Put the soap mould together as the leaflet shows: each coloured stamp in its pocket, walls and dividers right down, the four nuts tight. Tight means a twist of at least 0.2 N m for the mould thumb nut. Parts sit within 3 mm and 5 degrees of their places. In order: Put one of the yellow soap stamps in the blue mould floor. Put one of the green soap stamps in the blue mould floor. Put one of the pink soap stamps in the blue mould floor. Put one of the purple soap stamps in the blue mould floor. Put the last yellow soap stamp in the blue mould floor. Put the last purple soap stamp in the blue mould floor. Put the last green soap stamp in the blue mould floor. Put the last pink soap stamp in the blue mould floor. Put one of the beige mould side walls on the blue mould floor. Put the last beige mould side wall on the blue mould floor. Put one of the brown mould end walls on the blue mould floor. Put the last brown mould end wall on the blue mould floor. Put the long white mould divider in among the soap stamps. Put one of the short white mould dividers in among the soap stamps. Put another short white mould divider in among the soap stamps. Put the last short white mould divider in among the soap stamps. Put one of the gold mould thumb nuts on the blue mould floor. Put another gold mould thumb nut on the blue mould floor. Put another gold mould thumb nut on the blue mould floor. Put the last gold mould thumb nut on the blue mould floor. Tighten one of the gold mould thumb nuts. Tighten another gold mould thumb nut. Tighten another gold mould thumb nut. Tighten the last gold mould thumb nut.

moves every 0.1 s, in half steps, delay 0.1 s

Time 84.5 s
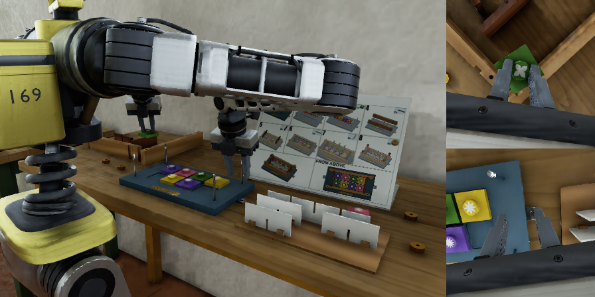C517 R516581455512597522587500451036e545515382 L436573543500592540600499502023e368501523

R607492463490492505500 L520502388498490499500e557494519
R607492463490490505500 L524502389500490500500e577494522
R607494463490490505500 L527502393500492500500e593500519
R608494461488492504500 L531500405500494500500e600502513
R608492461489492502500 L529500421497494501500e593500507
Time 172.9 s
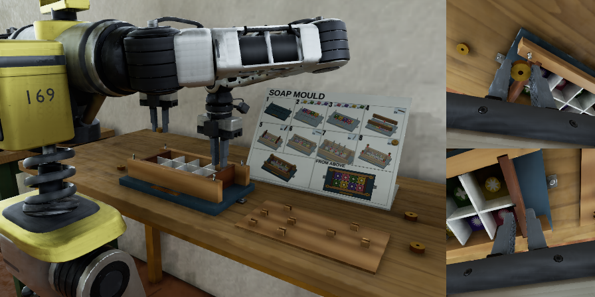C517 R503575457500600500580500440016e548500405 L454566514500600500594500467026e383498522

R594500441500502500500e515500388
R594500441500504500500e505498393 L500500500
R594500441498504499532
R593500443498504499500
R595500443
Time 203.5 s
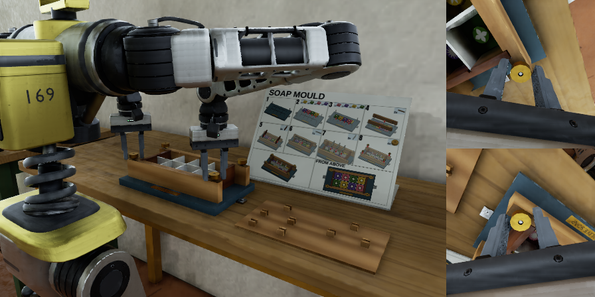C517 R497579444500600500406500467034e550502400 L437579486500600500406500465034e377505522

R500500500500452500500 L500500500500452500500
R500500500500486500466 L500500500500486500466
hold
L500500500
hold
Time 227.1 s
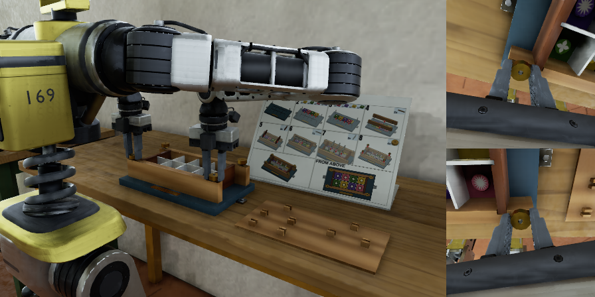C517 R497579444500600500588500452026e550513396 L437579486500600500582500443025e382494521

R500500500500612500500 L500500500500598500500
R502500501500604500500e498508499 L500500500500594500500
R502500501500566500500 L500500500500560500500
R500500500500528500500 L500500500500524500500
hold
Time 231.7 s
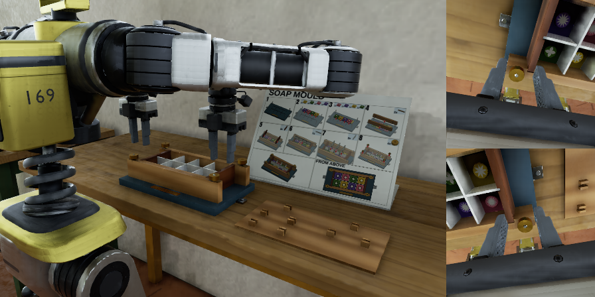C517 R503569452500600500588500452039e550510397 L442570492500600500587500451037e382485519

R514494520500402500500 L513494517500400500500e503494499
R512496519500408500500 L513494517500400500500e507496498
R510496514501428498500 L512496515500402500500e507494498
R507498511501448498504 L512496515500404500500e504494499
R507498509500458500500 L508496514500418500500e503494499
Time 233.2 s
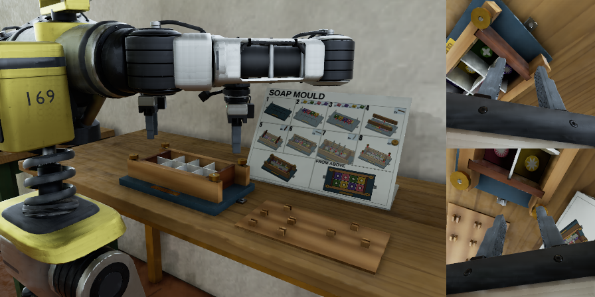C517 R512566465500600500489500599043e549506403 L449567502500600500494500600041e385482518

R514498520500400500500 L511498517500400500500e510490497
R514498520500402500500 L511498517500400500500e510490497
R512502519500408500500 L511498517500400500500e503508503
R510508514502428501500 L511496517500400500500e503512503
R507510509502452501500 L511498517500400500500
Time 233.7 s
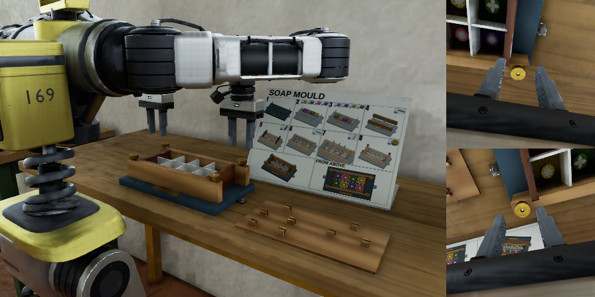C517 R516566470500600499413500549043e548506406 L452566507500600500412500548041e388481518

R505506504500476500500 L512498515500400500500
L511500517500400500500
L511502517500404500500e508504501
L512502515502410501500e507512505
L509506512500430500500e508508503
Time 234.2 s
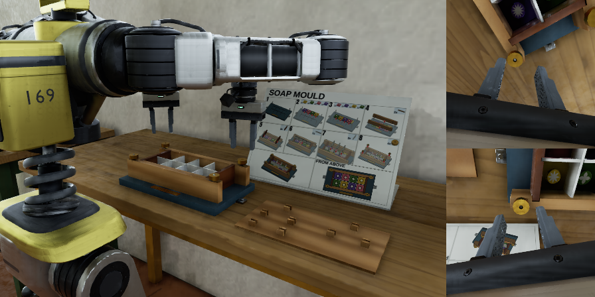C517 R516567471500600500406500534043e548506407 L455566511500600500405500469041e390480518

L505508508500452500500e508502501
L503506503500476500500
hold
hold
R500506500500488500500 L498518499
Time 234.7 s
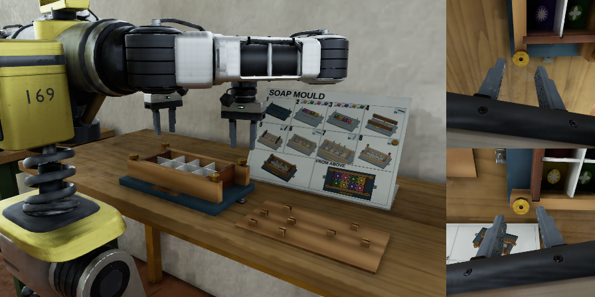C517 R516567471500600500406500534043e548506407 L457567513500600500424500436041e391481518

R500510500500474500500 L498534499
R500518500500458500500 L500542500
R500522500500448500500 L501540503
R500522500500450500500 L500538500
R500520500500460500500 L498530499e502522505
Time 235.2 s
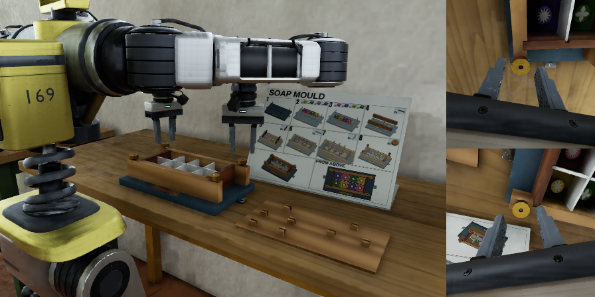C517 R516571471500600500400500503043e548508407 L457576513500600500423500436041e394486520

R500522500500470500500 L498516499e499518504
R500524500500478500500 L500506500
R500528500500488500500
R500528500
R500518500
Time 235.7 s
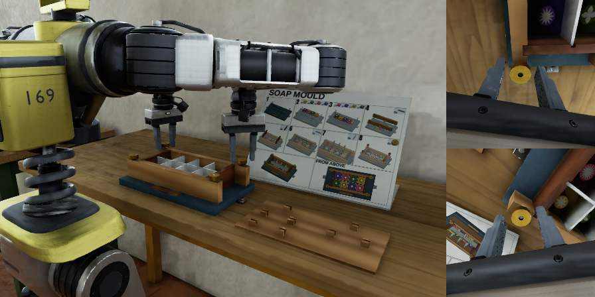C517 R516577471500600500402500481043e547511407 L456579513500600500423500436041e394489520

R500506500502500501460 L500500500500500500460
R500500500500500500460 L500500500500500500460
R500500500500500500474 L500500500500500500464
hold
hold
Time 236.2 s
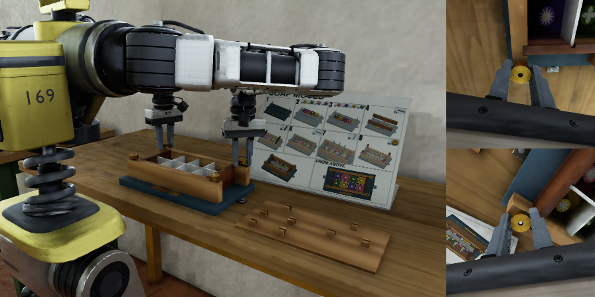C517 R516579471500600500402500481026e547512407 L456579513500600500423500436025e394489520

hold
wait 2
R500500500500546500500 L500500500500544500500
R500500500500592500500 L500500500500586500500
R500500500500610500500e500500500 L500500500500602500500
R502500501500610500500 L500498500500604500500
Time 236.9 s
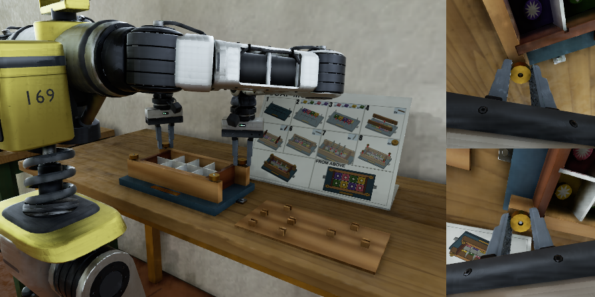C517 R516579471500600500403500523026e547513407 L456579513500600500404500470025e393490520

R502500501500612500500 L500498500500604500500e497502501
R502500501500612500500 L502498501500604500500
R502500501500612500500 L502498501500604500500
R502498501500612500500 L502498501500606500500
R502498501500612500500 L502498501500606500500
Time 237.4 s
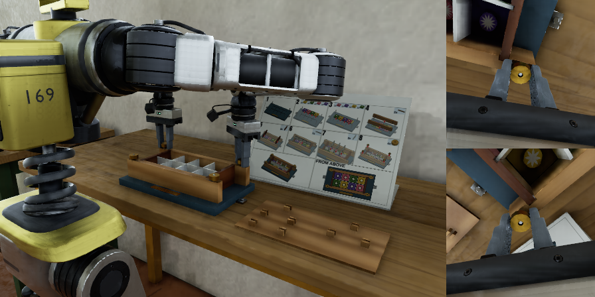C517 R516579471500600500469500595026e547514407 L456579513500600500421500561025e393492521

R502498501500612500500e500500500 L502498501501604498500e498500499
R503498499500612500500 L502498501501604498500
R503498499500612500500 L502498501500604500500
R503498499498612499500 L502498501500604500500
R501498498498610499500 L502498501500604500500
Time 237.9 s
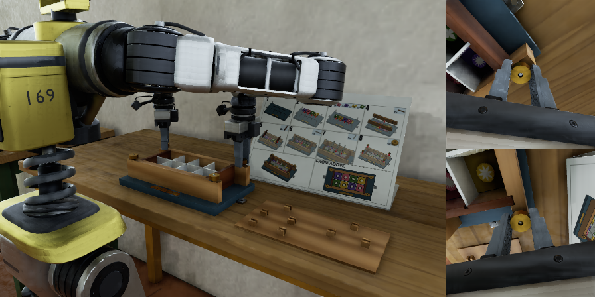C517 R516579471500600500572500569026e547516406 L456579513500600500513500599025e392494521

R501498498500610500500e500502500 L502498501500606500500e497500501
R501498498500612500500 L502498501500606500500
R501498498500612500500 L503498499498604499500
R501498498500612500500 L503498499498604499500
R501498498500612500500e500504500 L503498499500604500500e497498501
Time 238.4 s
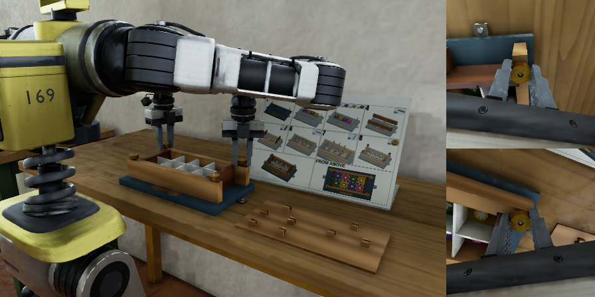C517 R516579471500600500599500485026e547518406 L456579513500600500584500554025e391495521

R501498498500612500500 L501498498500604500500
R501498498500612500500 L501498498500604500500
R501498498500612500500 L501498498498606499500
R501498498500610500500e498506499 L501498498498606499500e498500499
R501498498500610500500 L501498498500604500500
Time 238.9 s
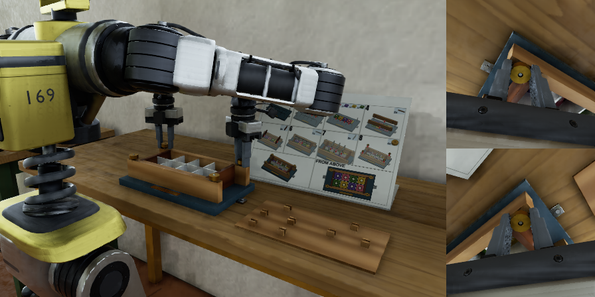C517 R516579471500600500530500404026e546520406 L456579513500600500589500454025e391496522

R500498500500612500500 L500498500500604500500
R500498500500612500500 L500498500500604500500
R500498500500612500500e497508501 L500498500500604500500
R500498500500604500500 L500498500500598500500
R500498500500566500500 L500498500500562500500
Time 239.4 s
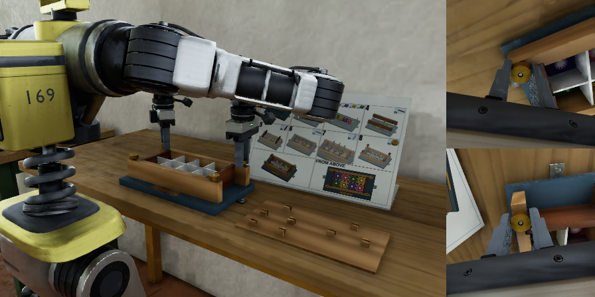C517 R516579471500600500442500418026e546523406 L456579513500600500524500403025e390497522

R500498500500526500500 L500498500500524500500
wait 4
R500496500 L500496500
R502496501
hold
hold
R502496501500500500514 L500496500500500500514
R502496501500500500509 L500496500500500500509
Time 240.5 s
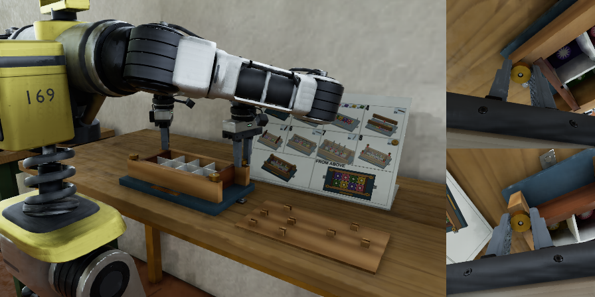C517 R516579471500600500427500431026e546524405 L456579513500600500505500400025e390497522

hold
L498500499
R498502499500472500500 L498500499500474500500e498492499
R498500499500426500500 L498500499500426500500
R501500498500392500500e504484501 L500500500500392500500
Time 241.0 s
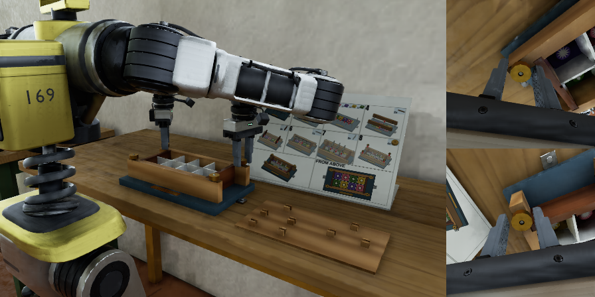C517 R516579471500600500432500426035e546523405 L456579513500600500512500401034e390496522

R500500500500382500500 L500500500500380500500
R500498500500380500500 L500500500500380500500e503492499
R500500500500378500500 L500500500500380500500
R500500500500378500500 L501500498500378500500
R500500500500378500500e501488503 L500500500500378500500
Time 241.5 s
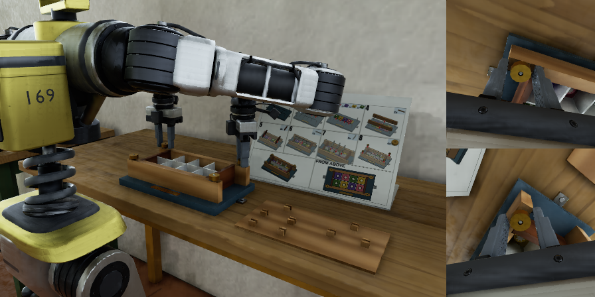C517 R516579471500600500530500405035e546520406 L456579513500600500592500460034e391495521

R500500500500380500500 L500500500500380500500
R500500500500380500500 L500500500500380500500e503492499
R500500500500378500500 L500502500500378500500
R500500500498378499500 L500500500500378500500
R500500500498380499500e501488503 L500500500500378500500e503492499
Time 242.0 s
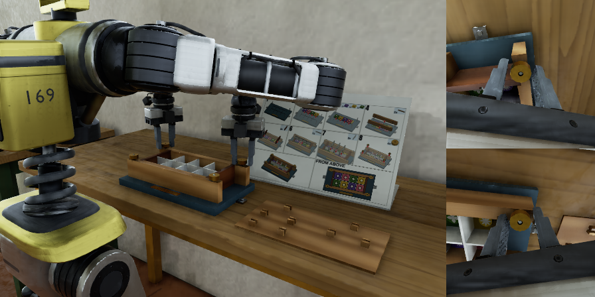C517 R516579471500600500599500485035e547518406 L456579513500600500576500565034e391494521

R500498500500380500500 L500500500500380500500
R502498501500378500500 L500498500500380500500
R500502500500378500500 L500500500500378500500
R500500500500380500500e501488503 L500500500500378500500e505490498
R500500500500380500500 L500500500500380500500
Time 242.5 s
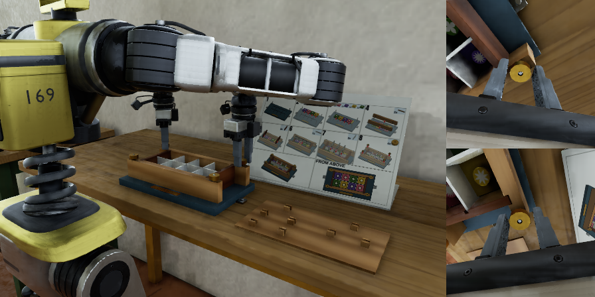C517 R517579471500600500558500581035e547516406 L456579513500600500476500597034e392493521

R500498500500378500500 L500498500500380500500
R500500500500378500500 L500500500500378500500
R500500500500380500500e501490503 L500500500500378500500e507490498
R500500500500380500500 L500500500500380500500
R500500500500378500500 L500500500500380500500
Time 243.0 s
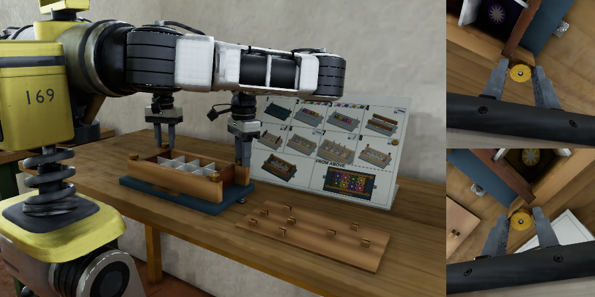C517 R516579471500600500444500583035e547513407 L456579513500600500401500511034e393490520

R500500500500378500500 L500500500499380502500
R500500500500380500500e499490502 L500500500499378502500e508488496
R500500500500380500500 L500500500500378500500
R500500500500404500500 L500500500500406500500
R500500500500452500500 L500500500500452500500
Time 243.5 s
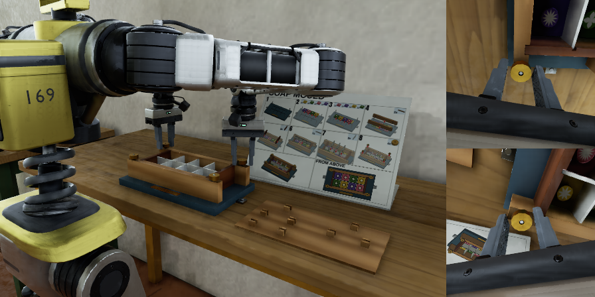C517 R517579471500600500400500498035e547512407 L456579513500600500437500423034e394488520

R500500500500488500466 L500500500500486500466
hold
hold
hold
R502500501500524500500 L500500500500526500500
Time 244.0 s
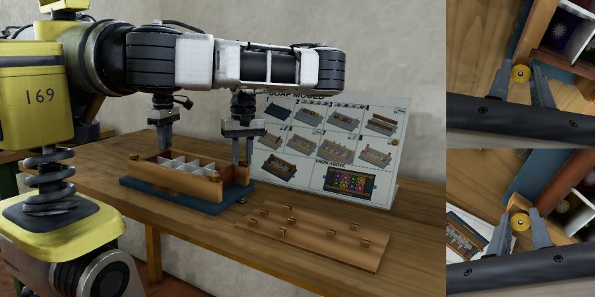C517 R516579471500600500403500477025e547512407 L456579513500600500455500411026e394488520

R502500501500568500500 L500500500500570500500
R502500501500602500500e500502500 L500500500500600500500
R502500501500614500500 L500500500500610500500e497504501
R502500501500614500500 L500500500500612500500
R502500501500614500500 L500500500500614500500
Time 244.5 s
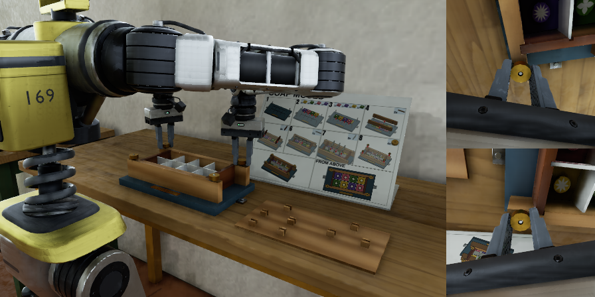C517 R516579471500600500412500548025e547512407 L456579513500600500407500464026e393490520

R502500501500614500500 L500500500500614500500
R502500501500614500500 L500500500500612500500
R502500501500614500500e501502498 L500500500500612500500e496500501
R502500501500614500500 L500498500500612500500
R503500499500614500500 L500498500500612500500
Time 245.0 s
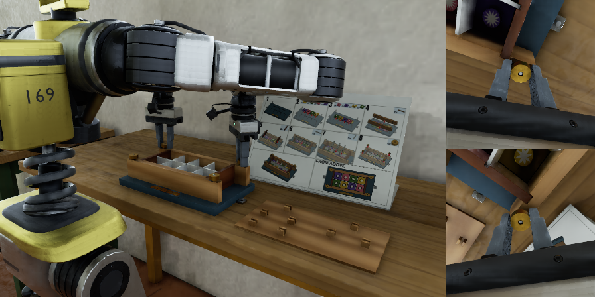C517 R516579471500600500496500600025e547514407 L456579513500600500421500562026e392492521

R503500499500614500500 L500498500500614500500
R503500499500614500500e501502498 L500498500500614500500
R503500499500614500500 L500498500500612500500e496500501
R503500499500614500500 L500498500500612500500
R503498499500612500500 L500498500500612500500
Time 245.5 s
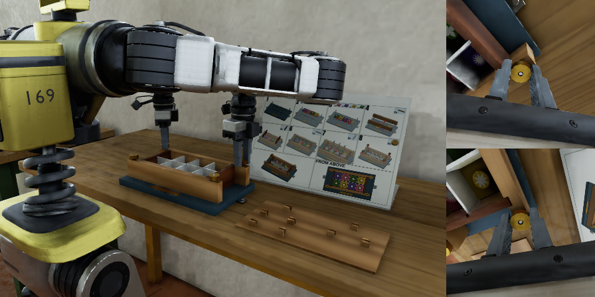C517 R516579471500600500584500554025e547516406 L456579513500600500512500599026e392493521

R503498499498612499500 L500498500500612500500
R503498499500614500500 L500498500500614500500e500500500
R503498499500614500500 L500498500500614500500
R503498499500614500500 L500498500500612500500
R503498499500614500500e501502498 L500498500500612500500
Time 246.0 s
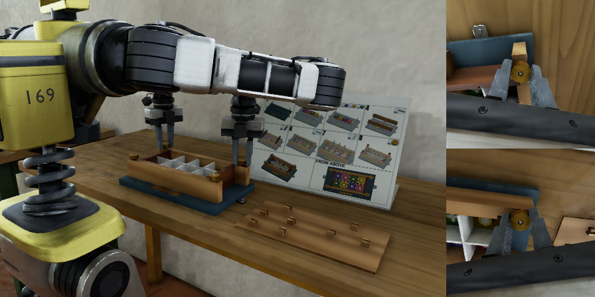C517 R516579471500600500594500466025e547518406 L456579513500600500587500549026e391494521

R503498499500614500500 L500498500500612500500
R503498499500614500500 L500498500500614500500e500500500
R503498499500614500500 L500498500500614500500
R503498499500612500500 L500498500500612500500
R502498501500612500500 L500498500500612500500
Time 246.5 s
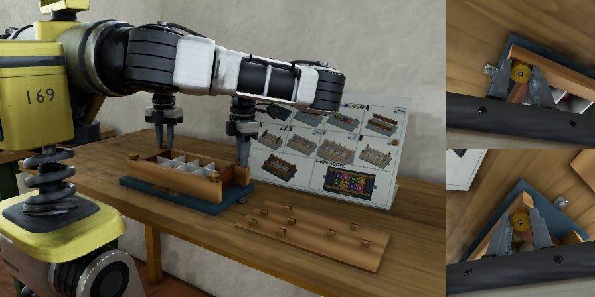C517 R516579471500600500518500402025e546520406 L456579513500600500587500451026e391496522

R502498501500614500500e498506499 L500498500500612500500e498500499
R502498501500614500500 L500498500500612500500
R503498499500588500500 L500498500500588500500
R503498499500546500500 L500498500500546500500
hold
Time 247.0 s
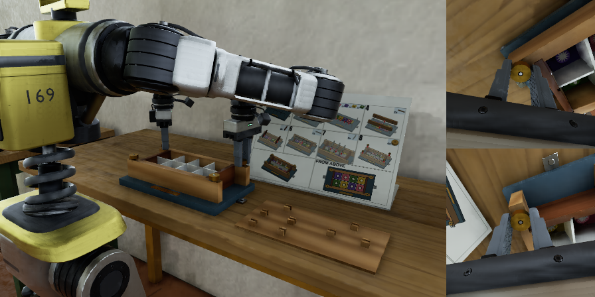C517 R516579471500600500430500429025e546523405 L456579513500600500510500400026e390497522

hold
hold
R502498501500500500515 L500498500500498500515
R502498501500500500509 L500498500500500500508
L500498500500500500500
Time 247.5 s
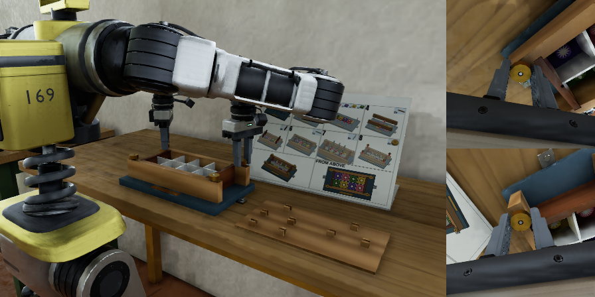C517 R517579471500600500425500434040e546523405 L456579513500600500504500400041e390497522

hold
R498500499500472500500 L500500500500474500500
R498500499500426500500 L501500498500426500500e503492499
R500500500498392499500 L501502498500392500500
R500500500500380500500e503482503 L500500500500380500500
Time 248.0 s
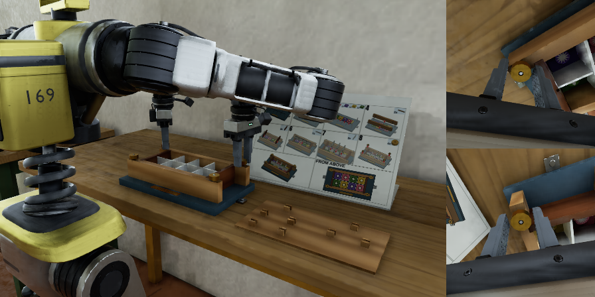C517 R516579471500600500443500418034e546523405 L456579513500600500528500404034e390496522

R500500500500378500500 L498500499500378500500
R500500500500378500500 L500500500500380500500
R500500500500380500500 L500500500498380499500e503494499
R500500500500380500500 L500500500498378499500
R501500498500378500500 L500500500500378500500
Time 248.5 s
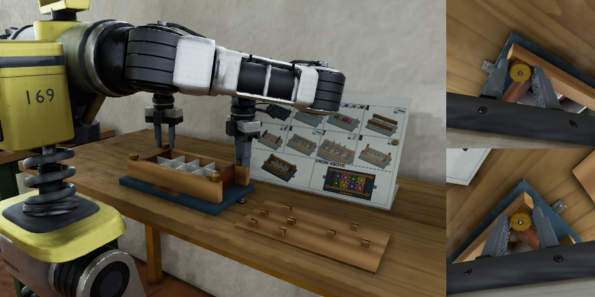C517 R516579471500600500557500418034e547519406 L456579513500600500600500492034e391495521

R500498500500378500500e501486503 L500500500500380500500
R500498500500380500500 L500500500500380500500
R500500500498380499500 L500500500500378500500
R500502500498378499500 L500500500500378500500e505490498
R499500502500378500500 L500498500500380500500
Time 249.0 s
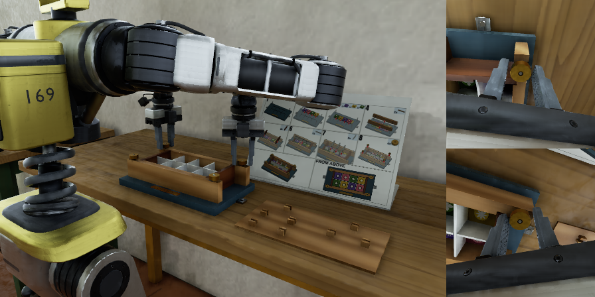C517 R516579471500600500600500503034e547517406 L456579513500600500561500579034e391495521

R500498500500380500500e502488501 L500498500500380500500
R500500500500380500500 L500500500500378500500
R500500500500378500500 L500500500500378500500
R500500500500378500500e503488499 L500500500500380500500
R500500500500380500500 L500500500500380500500e505490498
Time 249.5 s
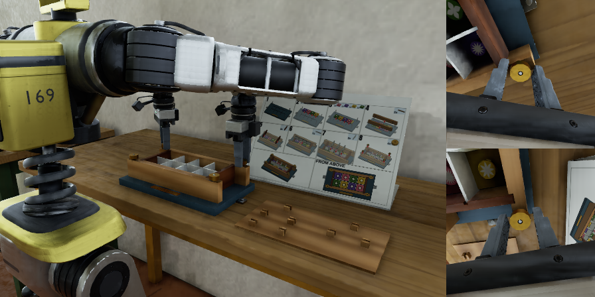C517 R516579471500600500541500591034e547515407 L456579513500600500456500590034e392493521

R500500500500380500500 L500500500500378500500
R500500500500378500500 L500500500500378500500
R500500500500378500500 L500500500500380500500e505490498
R500500500500380500500 L500500500500380500500
R500500500500380500500 L500500500500378500500
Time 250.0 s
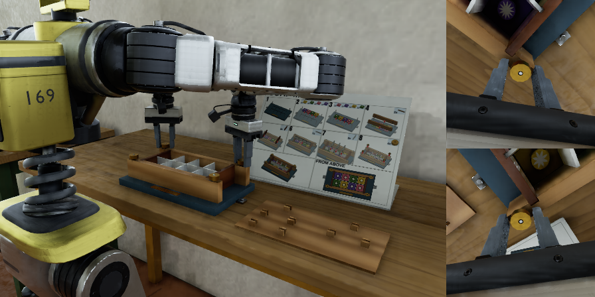C517 R516579471500600500437500578034e547513407 L456579513500600500400500501034e393490520

R500500500500378500500e499492504 L500500500499378502500
R500500500500378500500 L500500500499380502500
R500500500500406500500 L500500500500406500500
R500500500500452500500 L500500500501452498500
R500498500500486500466 L500500500500486500466
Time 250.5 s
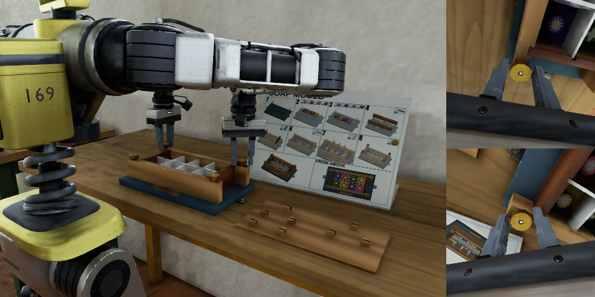C517 R516579471500600500401500485034e547512407 L456579513500600500448500414034e394488520

hold
hold
hold
R502500501500528500500 L500500500500528500500
R502500501500574500500e499500502 L500500500500574500500
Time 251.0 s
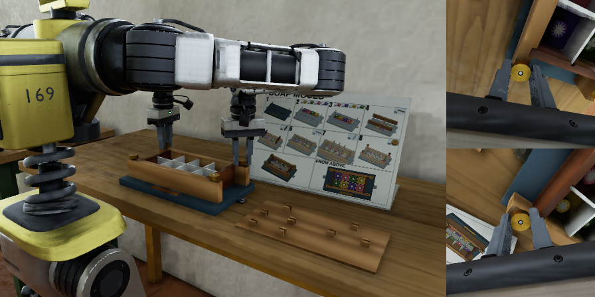C517 R516579471500600500402500479025e547512407 L456579513500600500454500411026e394488520

R502500501500608500500 L500500500500608500500e496504501
R502500501500620500500 L500500500500620500500
R502500501500622500500 L500500500500622500500
R502500501500622500500e501502498 L500500500500620500500
R502500501500624500500 L500500500500620500500
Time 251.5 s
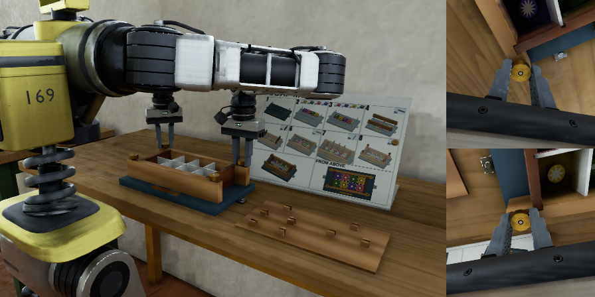C517 R516579471500600500422500563025e547513407 L456579513500600500402500482026e393490520

R502500501501624498500 L500500500500622500500e497504501
R502500501501622498500 L500500500500622500500
R503500499500622500500 L500500500500622500500
R503500499500622500500 L500500500500620500500
R503498499500622500500e500502500 L500500500500620500500e500502500
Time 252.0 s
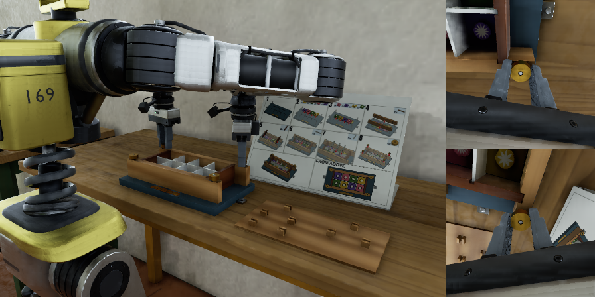C517 R516579471500600500522500597025e547515407 L456579513500600500439500580026e392492521

R503498499500620500500 L500500500500622500500
R503498499500620500500 L500500500500622500500
R503498499498622499500 L500500500500622500500
R503498499498622499500e500504500 L500500500500620500500e502500501
R503498499500622500500 L500500500500620500500
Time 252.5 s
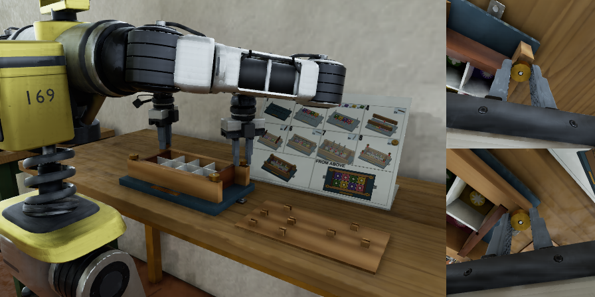C517 R516579471500600500599500513025e547517406 L456579513500600500554500584026e391494521

R503498499500620500500 L500500500500622500500
R503498499500620500500 L500500500500622500500
R503498499500622500500e499508497 L500500500500622500500
R501498498500622500500 L500500500500620500500
R501498498500622500500 L500500500500620500500
